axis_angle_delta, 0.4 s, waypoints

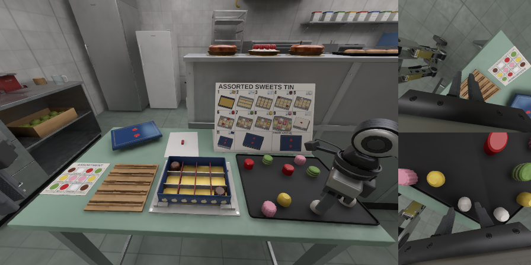R 315 -368 909, 0 0 -100, 60 -80 0, 46. L 308 311 1032, 0 0 -100, 94 34 0, 16. Base. Camera 129 -9 1270, 84 -9 -54, -10 -99 0

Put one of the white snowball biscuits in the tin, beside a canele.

right position: 0.1 0.0 -1.8
left position: 0.0 0.0 0.0
base: 0.0 0.0 0.0
